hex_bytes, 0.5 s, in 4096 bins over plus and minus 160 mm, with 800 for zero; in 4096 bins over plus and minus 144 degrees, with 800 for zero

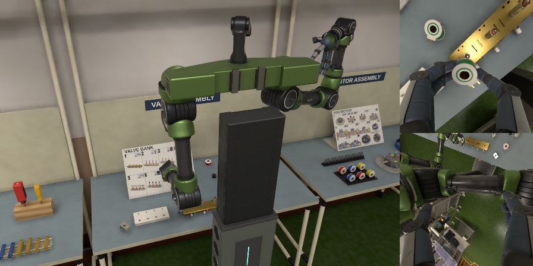R 527 446 1444, -42 85 -32, 63 53 57, 126, tips 0 -75 146, 12 74 147, -12 74 147. L -79 1191 1407, 12 97 21, 86 0 -51, 35, tips 0 25 145, 12 -27 146, -12 -27 147. Base. Camera 2111, 0 48 88, 100 0 0

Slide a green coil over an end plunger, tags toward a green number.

80080080080080080000080080080080080080080080080086B818871808803810D78800800800800800800800800800800800800
